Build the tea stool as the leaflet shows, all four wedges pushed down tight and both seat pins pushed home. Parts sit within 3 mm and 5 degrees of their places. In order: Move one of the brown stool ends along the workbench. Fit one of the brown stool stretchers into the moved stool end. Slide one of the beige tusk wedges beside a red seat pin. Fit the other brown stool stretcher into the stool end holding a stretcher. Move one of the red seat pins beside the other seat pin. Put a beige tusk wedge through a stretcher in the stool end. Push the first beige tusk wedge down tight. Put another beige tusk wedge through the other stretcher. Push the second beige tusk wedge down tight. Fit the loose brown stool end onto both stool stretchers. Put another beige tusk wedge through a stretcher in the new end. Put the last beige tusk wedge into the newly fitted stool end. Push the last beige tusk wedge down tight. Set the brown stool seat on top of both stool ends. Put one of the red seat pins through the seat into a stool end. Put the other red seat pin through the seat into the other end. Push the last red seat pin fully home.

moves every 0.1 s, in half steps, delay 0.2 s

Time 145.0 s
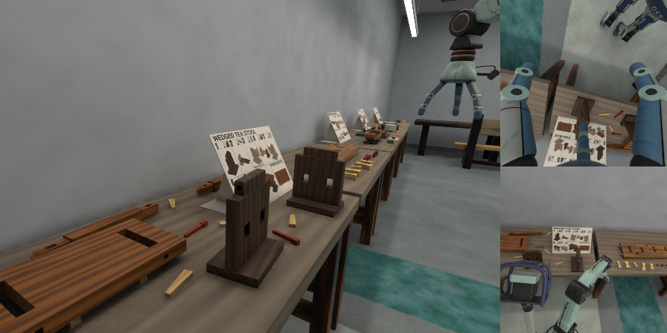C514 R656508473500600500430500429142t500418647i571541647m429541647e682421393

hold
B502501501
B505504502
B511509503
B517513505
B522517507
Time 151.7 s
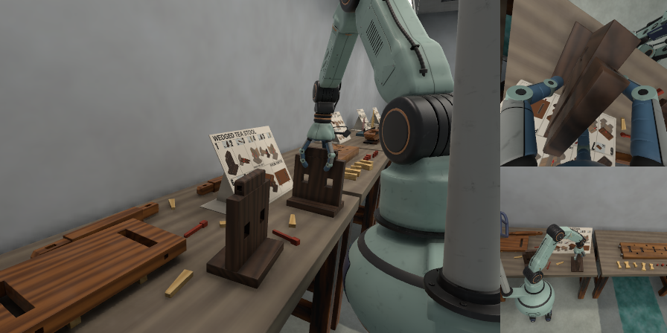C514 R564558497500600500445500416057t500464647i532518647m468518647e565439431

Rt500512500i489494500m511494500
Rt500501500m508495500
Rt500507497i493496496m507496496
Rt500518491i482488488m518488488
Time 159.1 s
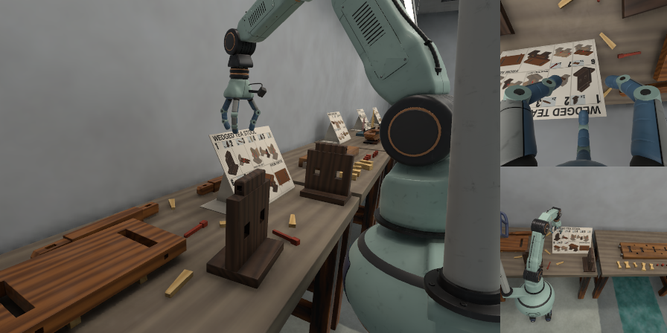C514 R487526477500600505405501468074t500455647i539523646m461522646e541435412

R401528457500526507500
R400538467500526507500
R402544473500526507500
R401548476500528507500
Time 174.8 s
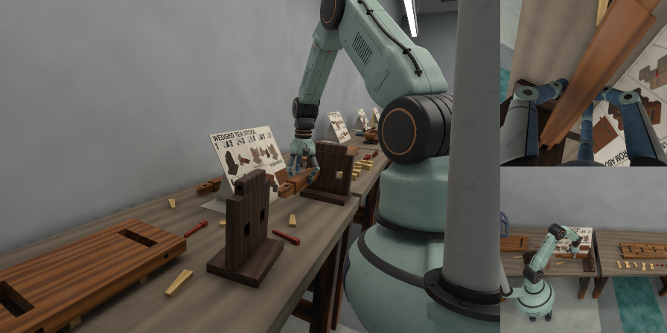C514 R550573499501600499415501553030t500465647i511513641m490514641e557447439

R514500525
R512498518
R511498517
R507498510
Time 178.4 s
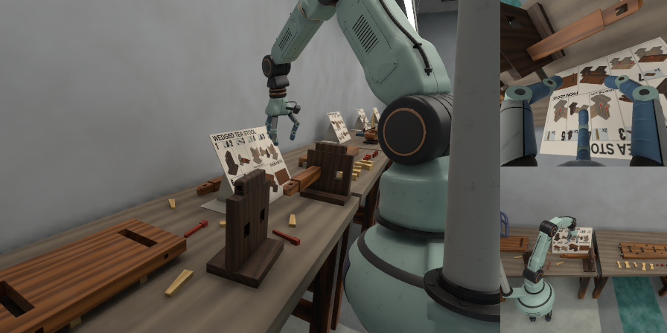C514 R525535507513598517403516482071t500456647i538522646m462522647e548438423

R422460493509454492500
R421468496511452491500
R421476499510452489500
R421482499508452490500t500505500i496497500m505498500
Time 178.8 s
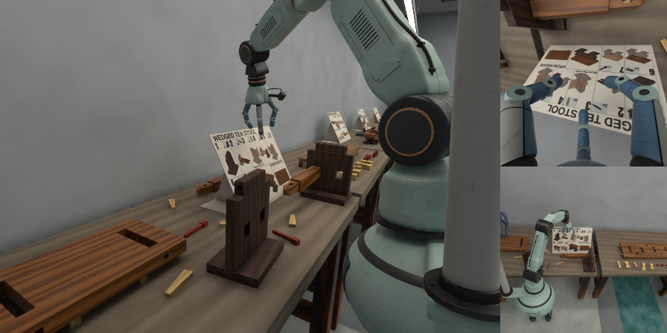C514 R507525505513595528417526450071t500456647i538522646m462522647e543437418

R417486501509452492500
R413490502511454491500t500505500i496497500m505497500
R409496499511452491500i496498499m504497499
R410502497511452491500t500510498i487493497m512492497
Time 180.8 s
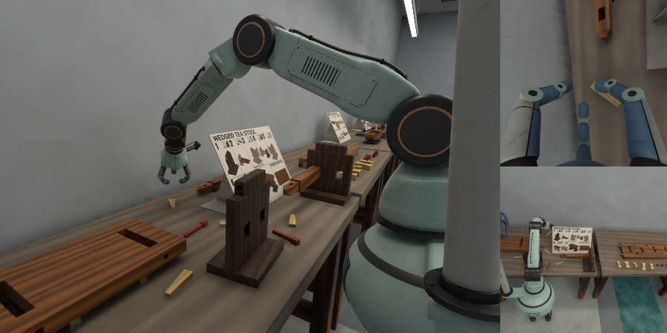C514 R434579491483582555525557422039t500472647i524514647m476514647e504477420

R503518501
R503506501
hold
hold
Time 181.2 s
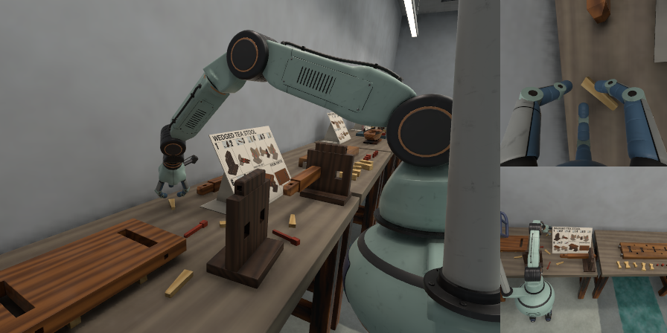C514 R434587490482582554527557422039t500472647i524514647m476514647e503480421

R500518500
R501536497
R501538497
R499530498
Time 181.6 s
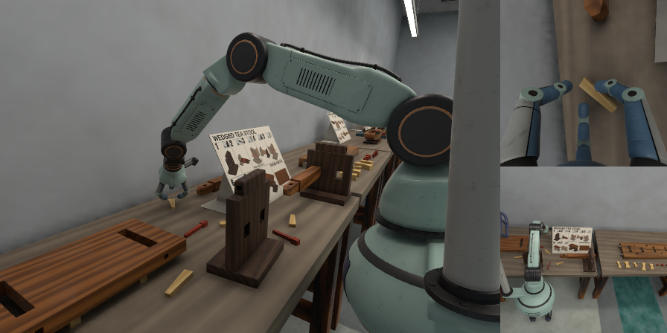C514 R434591489482582554527557422039t500472647i524514647m476514647e502483421

R499516498
hold
hold
Rt500507500i495497500m506497500
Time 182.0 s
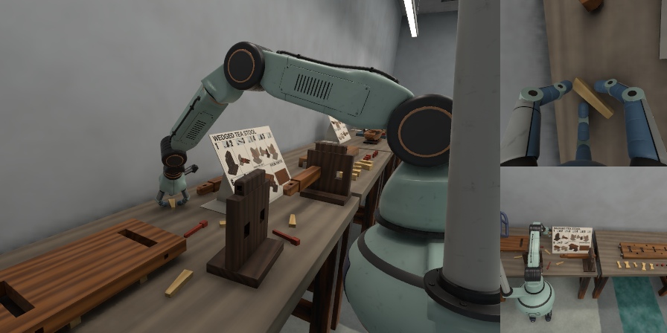C514 R434595489482582554527557422039t500472647i524514646m476513647e501486421

Rt500513500i490494500m511494500
Rt500513500i490494500m511494500
Rt500502499i498499499m503499499
Rt500505498i493497497m507496497
Rt500507496i490495495m510495494
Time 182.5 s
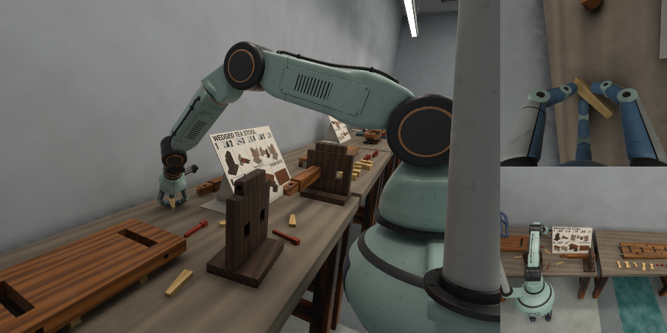C514 R434595489482582554527557422018t500484647i516509647m485508647e501486421

Rt500509496i488494495m512494494
hold
Rt500502499
hold
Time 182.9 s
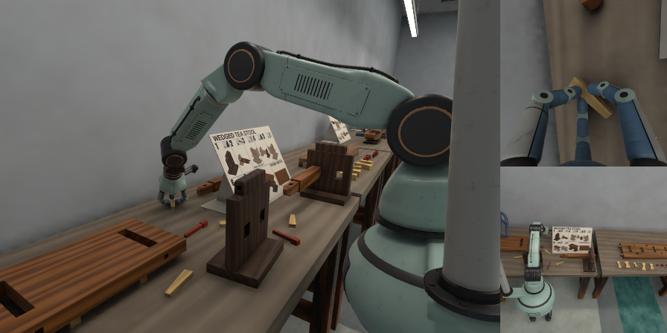C514 R434595489482582554527557422011t500491643i515506645m486505645e501486421

Rm510498496
hold
hold
Ri490498496
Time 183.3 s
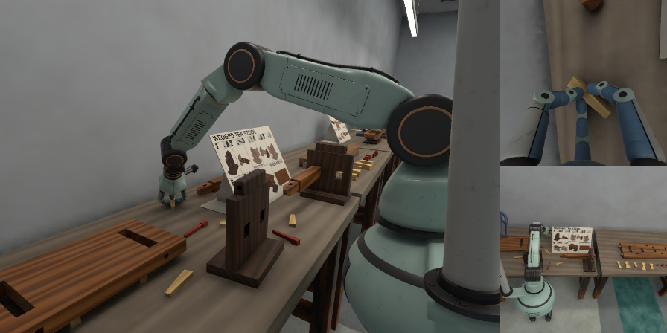C514 R434595489482582554527557422010t500491643i515505645m486504645e501486421

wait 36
R502500499
R504500488
R505500475
R508502468
R510502465
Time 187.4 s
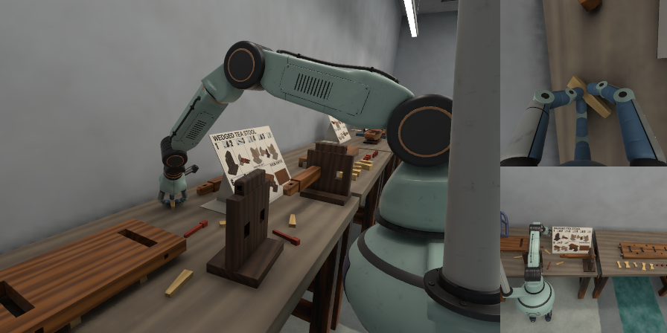C514 R434595487482582554527557422010t500491643i515505645m486504645e501484420

R511500457
R512500449
R514500444
R515502443
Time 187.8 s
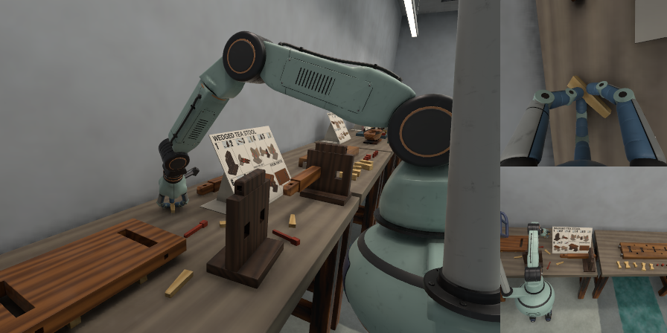C514 R437595479481582554527557423010t500491643i515505645m486504645e501479416

R515500445
R515498445
R512500445
R510502446
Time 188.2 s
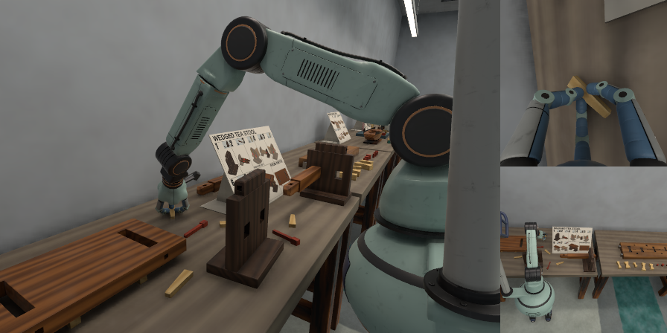C514 R440595466481582554526557423010t500491643i515505645m486504645e500474410

R510502446
R510500446
R513500446
R515500450
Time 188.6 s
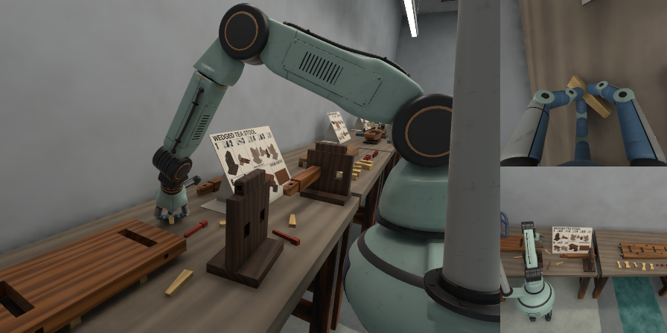C514 R442595454481582554526557423010t500491643i515505645m486504645e499471404

R511498457
R505498468
R504500483
hold
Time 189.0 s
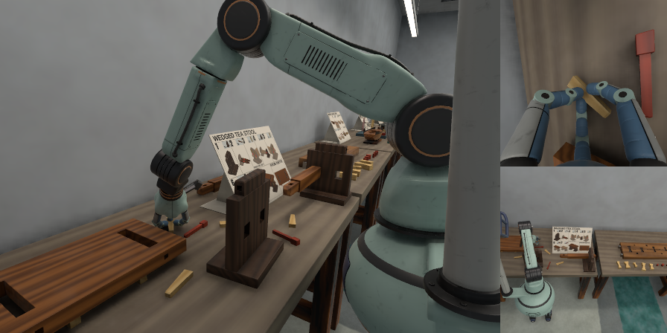C514 R444595444481582554526558423010t500491643i515505645m486504645e499468400

hold
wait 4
Rm510498496
Rt500497501i493499497m507500497
Rt500490503i501504500m499504500
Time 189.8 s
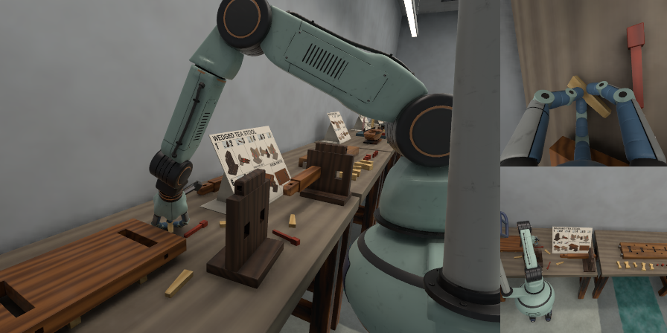C514 R445595442482582554527557422010t500491643i515505645m486504645e499468399

Rt500483504i508508501m491509501
Rt500484503i509509501m490510501
Ri509507501m491508501
Ri505503501m495504501
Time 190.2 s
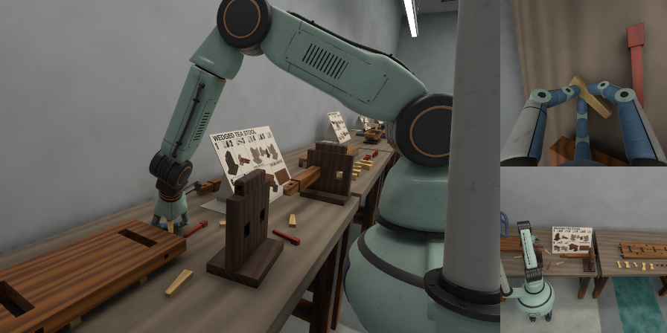C514 R445595442482582554527557422025t500479646i518510646m482509646e499468399

Ri502501500
Rt500499500
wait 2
R499476498
R496452500499504503500
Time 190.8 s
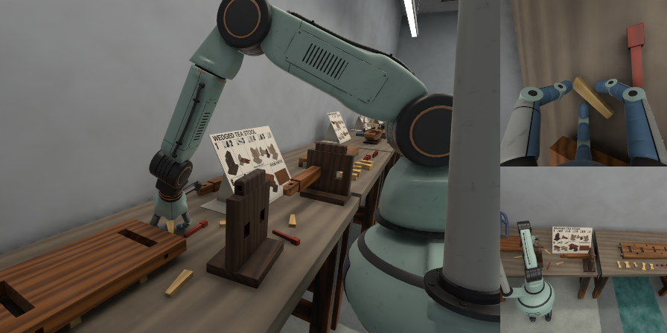C514 R445595442482582554527557422040t500472647i525514646m476514647e499468399

R493440519499516510500
R489438543501528516500
R488442558502538522500
R488450563502542525500
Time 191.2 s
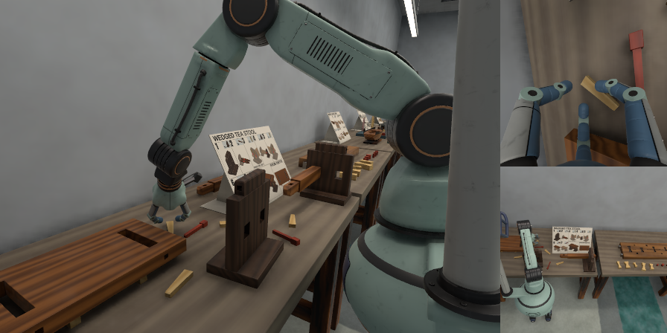C514 R444586444482581555520558421041t500472647i525514646m475514647e502462399

R491448560502542525500
R494444557502542525500
R493444552503542527500
R495444551501540528500t500494500i505503500m495503500
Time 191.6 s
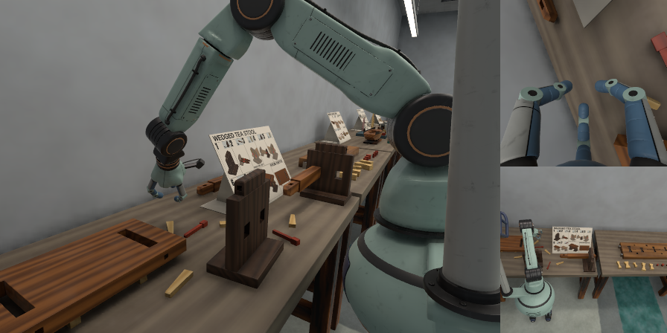C514 R441572459486577562480559422041t500472647i525514646m475514647e506459402

R497444550500540526500t500493500i506503500m494503500
R497446547500540526500
R501454545501540528500
R504458547500542529500
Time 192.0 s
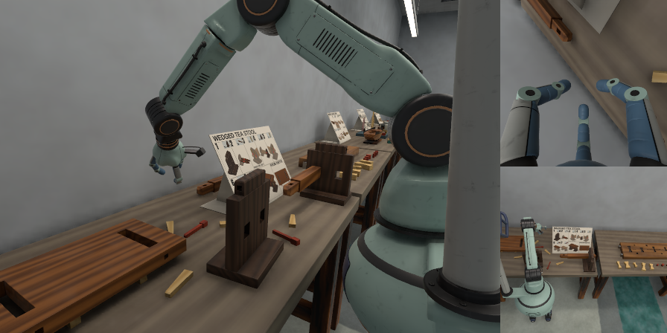C514 R441561469489575566450553432048t500467647i528516646m472516647e508457404

R506466546499540527500
R507472548499540527500
R508482545501540528500
R509492544501540528500
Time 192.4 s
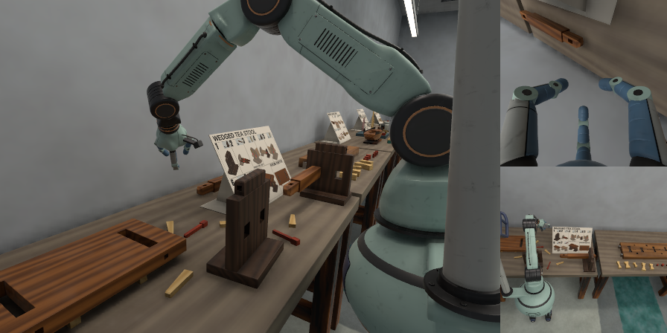C514 R442550481495573568418536455054t500465647i530517646m469517647e510457408

R508500545501540528500
R506508546501540528500
R510516546502538529500
R512522545502538529500
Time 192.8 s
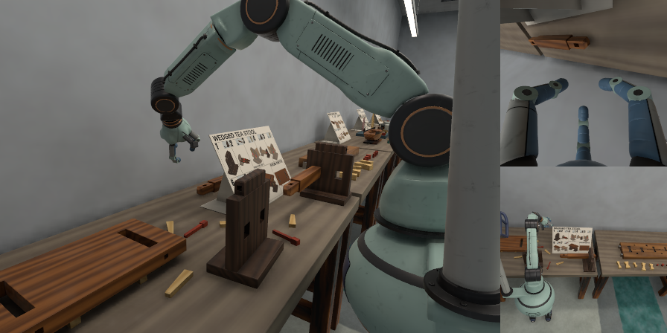C514 R444549491501573569403517484054t500465647i531517646m469517647e509461413

R512530545504540528500
R512540545504540528500
R516544542506538527500
R520546542506540527500
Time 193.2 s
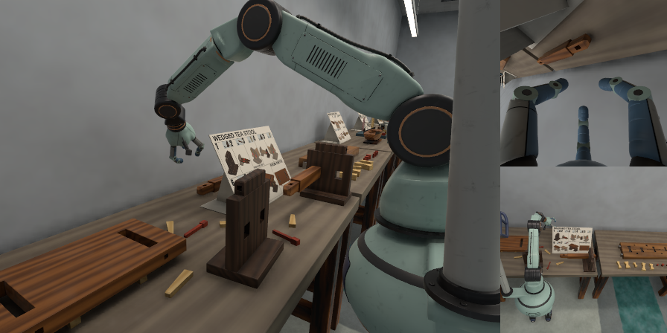C514 R446554500505572569401497511054t500465647i531517646m469517647e508467417

R521546539507540529500
R523544540507538529500
R525542539507538529500
R525542539509538528500
